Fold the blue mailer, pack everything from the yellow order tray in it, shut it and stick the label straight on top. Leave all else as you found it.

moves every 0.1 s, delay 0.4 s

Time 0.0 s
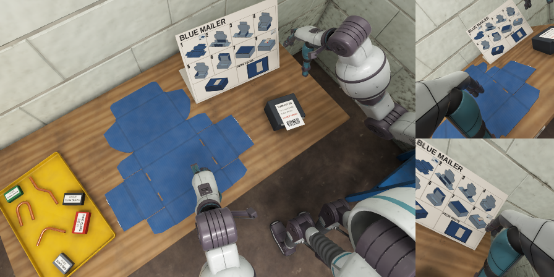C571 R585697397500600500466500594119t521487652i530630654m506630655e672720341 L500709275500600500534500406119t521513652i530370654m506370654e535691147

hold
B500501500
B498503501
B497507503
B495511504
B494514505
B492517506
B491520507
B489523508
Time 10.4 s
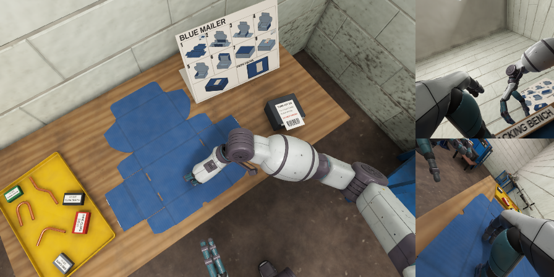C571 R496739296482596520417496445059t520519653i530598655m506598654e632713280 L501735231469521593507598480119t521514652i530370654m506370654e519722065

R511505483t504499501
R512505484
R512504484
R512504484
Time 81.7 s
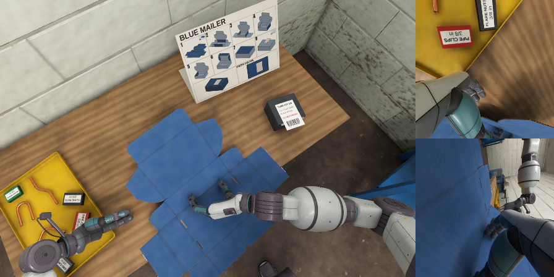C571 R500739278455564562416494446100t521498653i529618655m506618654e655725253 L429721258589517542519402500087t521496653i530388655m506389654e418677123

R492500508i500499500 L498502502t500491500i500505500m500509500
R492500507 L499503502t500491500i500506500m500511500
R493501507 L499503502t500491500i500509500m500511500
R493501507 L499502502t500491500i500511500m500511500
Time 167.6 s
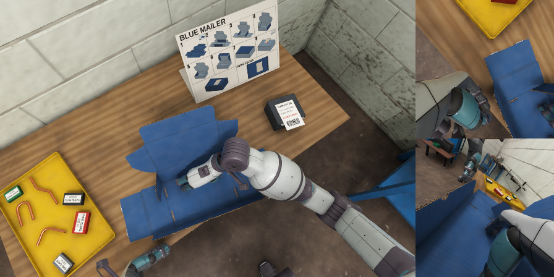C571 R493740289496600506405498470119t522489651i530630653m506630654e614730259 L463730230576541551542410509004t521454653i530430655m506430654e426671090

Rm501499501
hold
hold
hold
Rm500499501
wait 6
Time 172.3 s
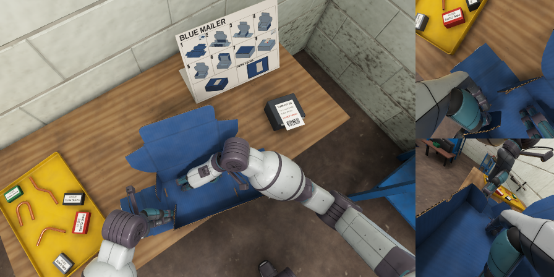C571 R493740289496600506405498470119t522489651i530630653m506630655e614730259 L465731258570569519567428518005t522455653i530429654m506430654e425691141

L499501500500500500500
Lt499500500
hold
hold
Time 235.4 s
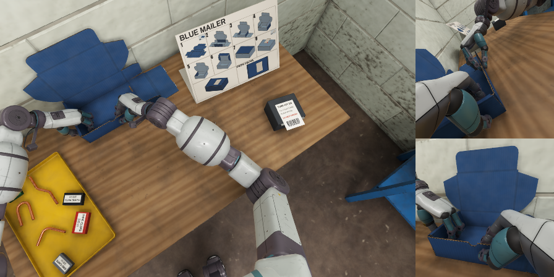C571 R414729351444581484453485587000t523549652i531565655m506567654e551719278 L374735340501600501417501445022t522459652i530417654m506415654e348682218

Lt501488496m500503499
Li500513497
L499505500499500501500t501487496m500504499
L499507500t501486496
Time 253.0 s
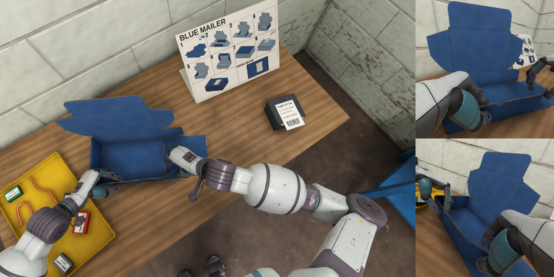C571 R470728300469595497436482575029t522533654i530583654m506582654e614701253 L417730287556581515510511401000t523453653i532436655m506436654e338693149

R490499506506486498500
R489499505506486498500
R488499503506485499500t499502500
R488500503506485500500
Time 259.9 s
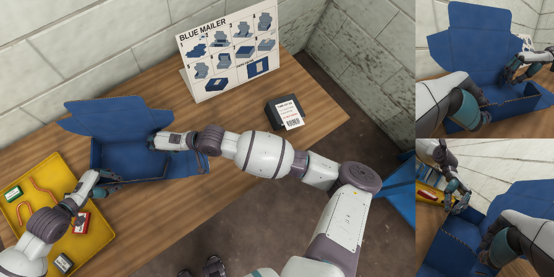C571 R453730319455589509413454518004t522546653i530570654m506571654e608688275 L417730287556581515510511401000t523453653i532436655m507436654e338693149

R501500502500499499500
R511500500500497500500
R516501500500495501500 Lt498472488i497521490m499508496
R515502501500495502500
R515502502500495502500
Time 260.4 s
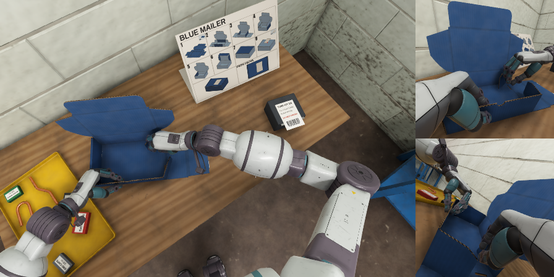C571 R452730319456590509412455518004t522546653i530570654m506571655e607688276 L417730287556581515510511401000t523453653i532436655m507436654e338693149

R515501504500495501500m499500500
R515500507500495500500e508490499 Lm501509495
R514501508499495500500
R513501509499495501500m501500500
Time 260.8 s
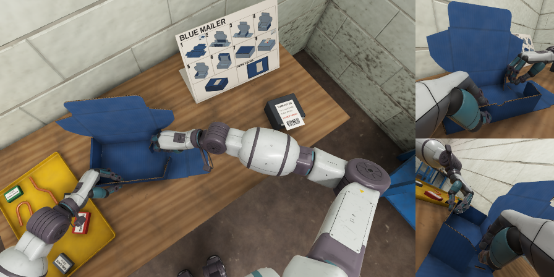C571 R459730319454589507412454512004t522546653i530570654m506571655e613681275 L417730286556581515510511401000t522453652i530436655m505436654e338693149

R513502508499496500500
R518502501500497500500
R523501491500497500500
R520501476500496500500
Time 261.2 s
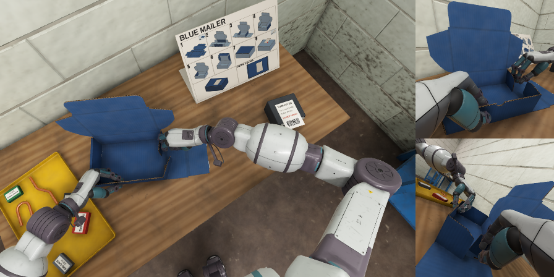C571 R464730321453588504412453506004t522546653i530570654m505571655e615678275 L417730286556581515510511401000t522453652i530436655m505436654e338693149

R513500466500496500500e517485489
R504501463499496499500
R496501467499495499500
R488500481500494500500
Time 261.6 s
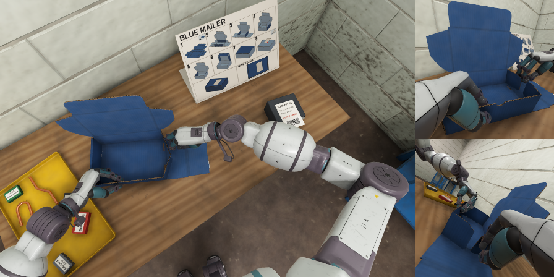C571 R472730320452588501412452502004t522546653i530570654m506571655e619677271 L417730286556581515510511401000t522453652i530436655m505436654e338693149

R483499496500494500500
R480499503499494499500
R479500503499494498500
R478500503500494498500
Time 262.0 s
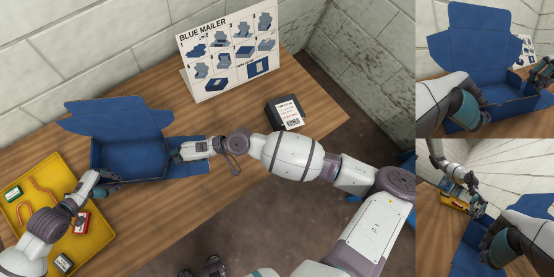C571 R474730304453588498412453495004t522546653i530570654m506571655e624674268 L417730286556581515510511401000t522453652i530436655m505435654e338693149

R478499503501494498500
R478499501500493497500m499499500e477509518
R479500498500492496500
R480500496501492496500
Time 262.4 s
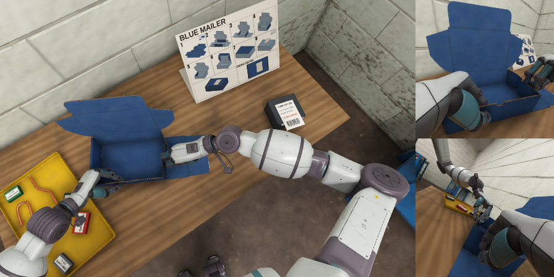C571 R467730304454589494412454488004t522546653i530570654m506571655e617679272 L417730287556581515510511401000t522453652i530436655m505436654e338693149

R483500494501493497500
R496500498500499500500i500501501m501500500
R510501504499506502500
R518501506499509503500i500501501
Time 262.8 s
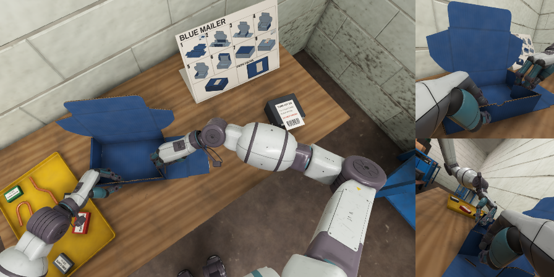C571 R458730304459591490412458479003t522546653i530569654m505570655e607684279 L417730287556581515510511401000t522453652i530436655m505436654e338693149

R519501504499508504500
R518501503499507505500i500501500
R518502502500506504500
R518503499500506504500i500500499
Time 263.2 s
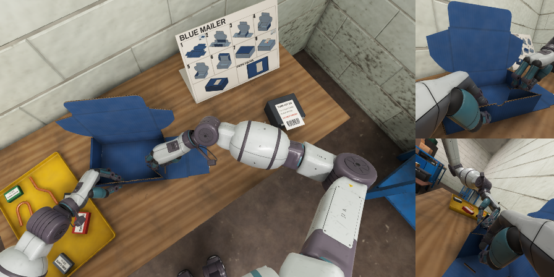C571 R456730303460591489412459477003t522546653i530570655m506570655e605685280 L417730287556581515510511401000t522453652i530436655m505436654e338693149

R517503495499506505500
R518503494499506505500
R516502495500505504500e518489484 Lt498472488m501509496
R510502497500503502500
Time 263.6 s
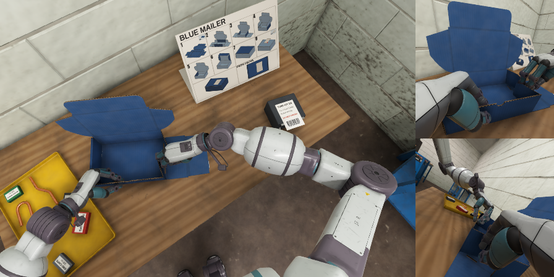C571 R464730305454588493413453487004t522546653i530571655m506570655e615681273 L417730286556581515510511401000t522453652i530436655m505436654e338693149

hold
hold
hold
hold
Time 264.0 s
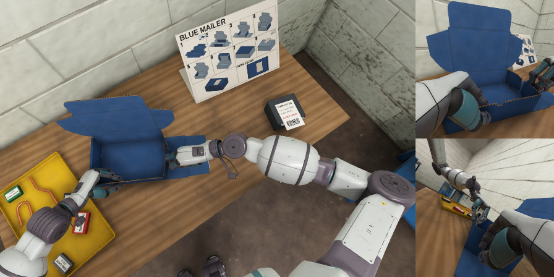C571 R472730302447585497415447495004t522546653i530570654m506570655e623677265 L417730286556581515510511401000t522453652i530436655m505435654e338693149

hold
hold
R499501500
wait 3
R511500502500501504500t500496500i500503500m500504500
R523500503500503508500t500498500i500501500m500502500e517499475
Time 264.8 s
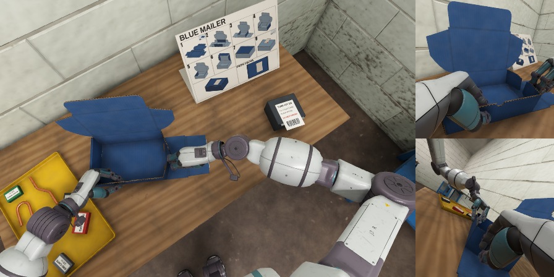C571 R472730302447585497415447496004t522546653i530570654m506570655e624677264 L417730286556581515510511401000t521453652i530436655m505435654e338693149

R528500503500504509500t500495500i500504500m500505500e519497472 Lt503472488i499520491m501510495
R527500503500504509500t500499500i500501500m500501500e516500472
R527501504500504509500t500496500i500504500m500504500e514503470
R528501504500504509500t500499500i500501500m499500500
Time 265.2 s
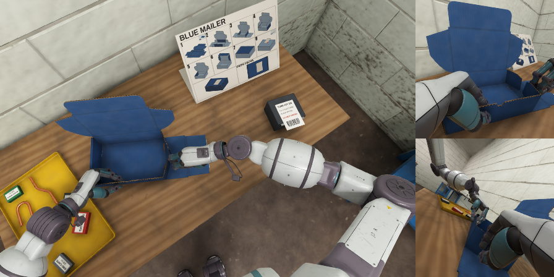C571 R475730302444583498417444496007t522544653i530572654m506572655e625677262 L417730287556581515510511401000t521453652i530436655m505436654e338693149

R528500505500504510500t500496500i500504500m500504500 L500505500
R529501506500504511500t500499500i500501500m500501500e504525456 L500503500
R529503508500504511500t500496500i500504500m500504500e497535452 L499501500500500499500
R529505509501505511500t500494500i500506500m500506500e490540450 L498500499500500496500
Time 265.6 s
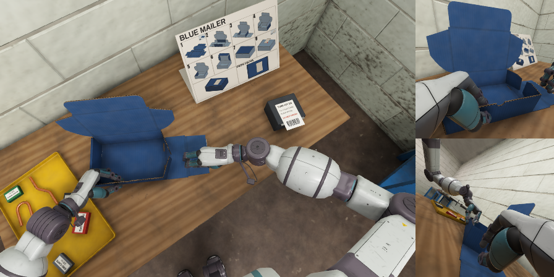C571 R487729303433574502426433501013t521541653i530575654m506575655e633677250 L417730286556581515510511401000t522453652i530436655m505436654e338693149

R521505506501504508500t500491500i500509500m500509500 L496498499500500494500
R509503502500502504500t500489500i500511501m500511500 L496497499500500494500
R501501501t500489500i500511501m500511500 L496497500500500495500
Rt500489500i500511500m500511500 L496497500501500495500
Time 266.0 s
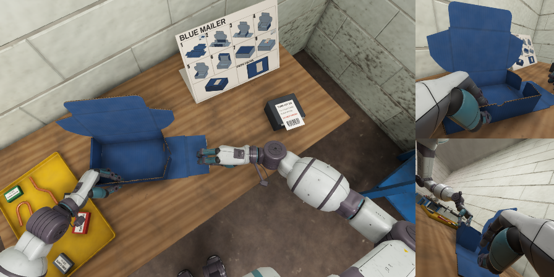C571 R499729306423563506437422505019t521538653i530578654m506578655e635686232 L417730286557581515510511401000t522453652i530436655m505436654e338693149

L497497500501500496500
L499499500
hold
hold
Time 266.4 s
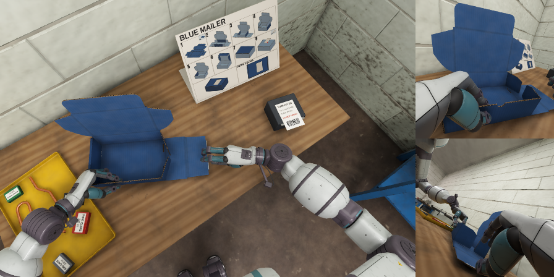C571 R503730307419558509442419506048t521524653i530592655m506592655e632694222 L416728286564575515511511401000t522453653i530436655m505436654e336690147

hold
hold
hold
hold
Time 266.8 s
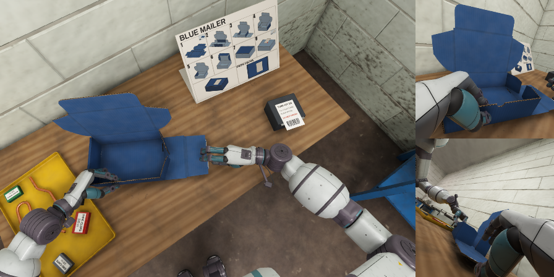C571 R503730307419558509442419506056t521520653i530596654m506596655e632694222 L415728286565574515511511401000t522453653i530436655m505436654e336689147

L501500500
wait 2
L499497499500500498500
L498495499500500496500
R497502499500500501500e495509495 L497494500500500496500
R493504497e490517491 L497495500500500496500
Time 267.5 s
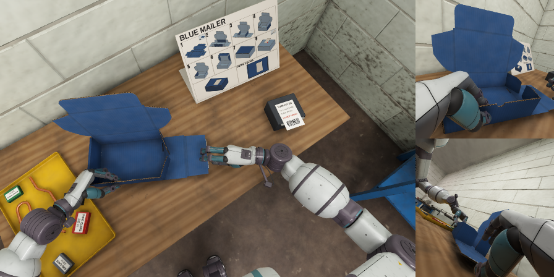C571 R503730307419558509442419506056t521520653i530596654m506596655e632694222 L416728286565574515511511401000t522453652i530436655m505436654e336689147

R489503497500500501500e487520491 L498497500
R486501498e486520493
R484500499e486520494
R484500499e485519494 L500500500
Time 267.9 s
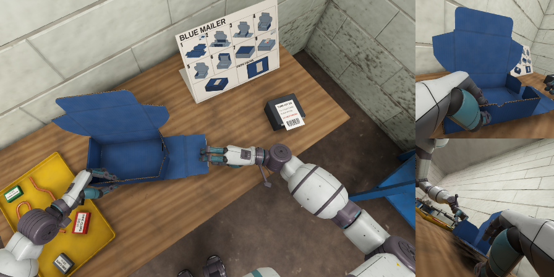C571 R502731307419558509443418506056t521520653i530596654m506596655e631695222 L415726286568571515512510401000t522453652i530436655m505436654e335688146

R485500498
R487499498e490511498 L500501500
R491499499 L503505500500500502500
R495498500500499500500 L505507500500500505500
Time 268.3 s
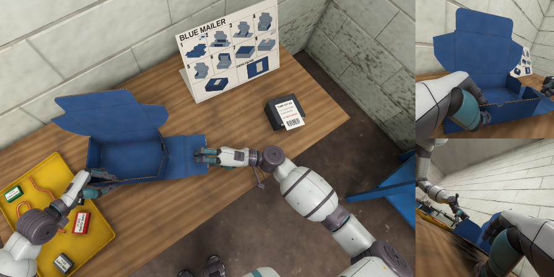C571 R495731306418557509443418506056t521520653i530596654m506596655e624706218 L415725286569570515512510401000t522453652i530436655m505436654e335687146

R497498500500498500500 L505508500499500507500
R498498500500497500500 L505508500499500507500
R498499500 L505507500499500506500
R499499500 L504507500499500506500
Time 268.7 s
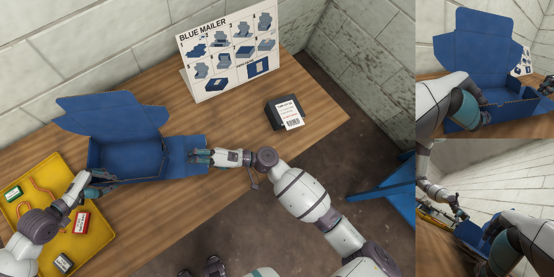C571 R490731306418557508443418506056t521520653i530596654m506596655e621709218 L415727286567573515511511401000t522453652i530436655m505436654e336689147

R498496499 L503506501499500505500
R497491500 L502505501500500504500
R496490500
R495489500
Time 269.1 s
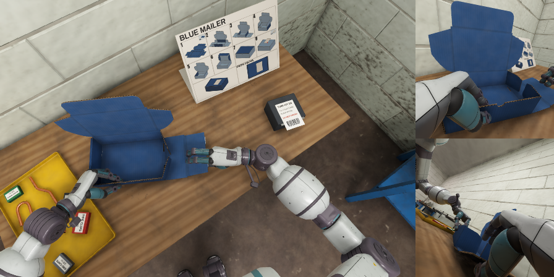C571 R490730306418557506443418504056t521520653i530596654m506596655e620709220 L417730286559579515510511401000t522453653i530436655m505436654e337692148

R495489500t501501500 L501506500499500500500
R495490500e503496505
R497493500
hold
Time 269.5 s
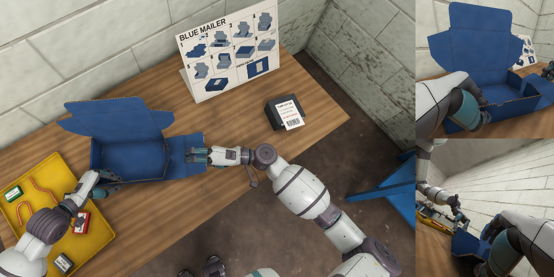C571 R488726305418557506443418504057t521519653i530596654m506596655e621708221 L417730286556581515510512401000t522453653i530436655m505436654e338693149

Rt501503499
hold
R499500501t501504499
R497497500
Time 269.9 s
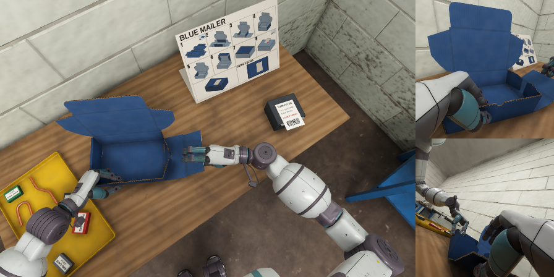C571 R487723305418558506443418504058t521518653i530596654m506596655e622706223 L417730286557581515510511401000t522453652i530436655m505436654e338693149

R495494500
R494492499t501503500
R493492499
R493492499 Lt501472489m501509496
R493492499t502504500
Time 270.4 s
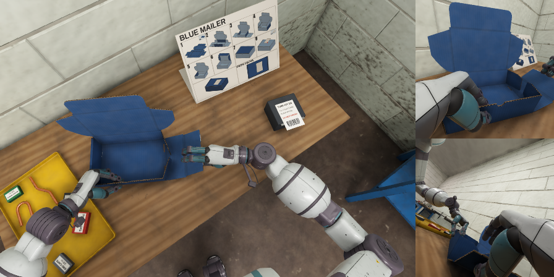C571 R486722305418557506443418504057t521519653i530596654m506596655e622706224 L417730286557581515510511401000t522453653i530436655m505436654e338693149

R494492499t502505501e502497505
R494492499
Rt502506500
Rt502507500
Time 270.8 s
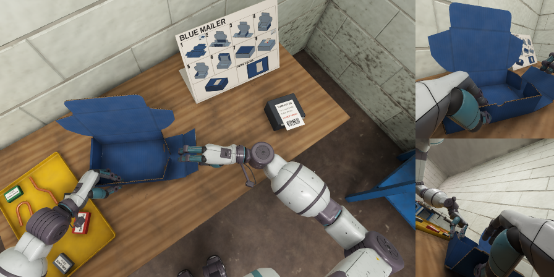C571 R483718304418557506443418504058t521518653i530596654m506596655e622706226 L417730286557581515510511401000t522453653i530436655m505436654e338693149

Rt502507499
hold
Rt502507499i500499500m500499500
R498501501499502496500
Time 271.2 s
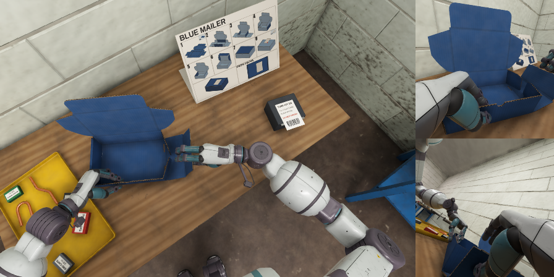C571 R482716304418557506443418504057t521518654i530596654m506596655e623705227 L417730286557581515510511401000t522453653i530436655m505436654e338693149

R496503502499505491500t501504500
R495505502498507487500t500502500
R495506502498507486500m500499500e524445539
R495505502498506489500t499500500i500499500
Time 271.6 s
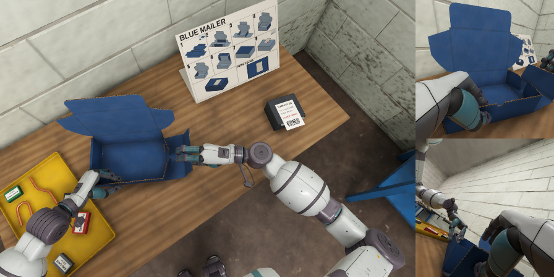C571 R482717304420559507441419505054t522521653i530596654m506596655e624703228 L417730286557581515510511401000t522453653i530436655m505436654e338693149

R496504502499505492500
R496505501499504493500
R498503501499503493500t500501500
Re502473520
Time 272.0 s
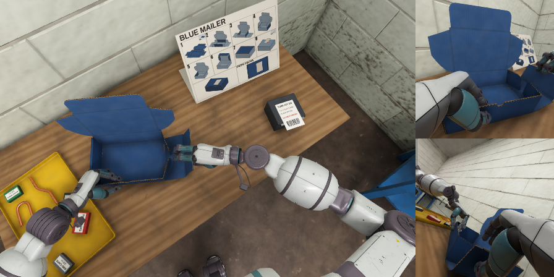C571 R481719305432572511429431513053t522522653i530595654m506595655e631688239 L417730286556581515510511401000t522453653i530436655m505436654e338693149

R500501501500501499500e500498502
R499501500e499511493 Le500500502
Re499514490
Rt501503500e498517488
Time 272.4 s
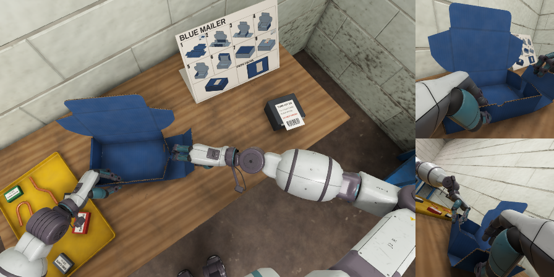C571 R480721306441579514423439518054t521520653i530595654m506595655e635666255 L417730286557581515510511401000t522453653i530436655m505436654e338693149

Rt502503500e498519487
Rt502504500e497521486
Re496523484
R499500500e494526482
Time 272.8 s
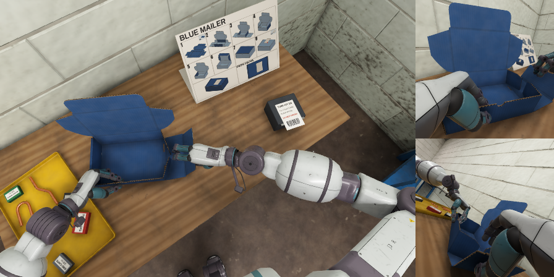C571 R480721305440579514423439518054t520520653i530595654m506595655e634670253 L417730286556581515510511401000t522453653i530436655m505436654e337692149

R499501500499500498500t501503500e494524484
R498503501498502494500i500499500m500499500e495510498
R497504503498504491500t501502500
R496505504497505489500t501503500
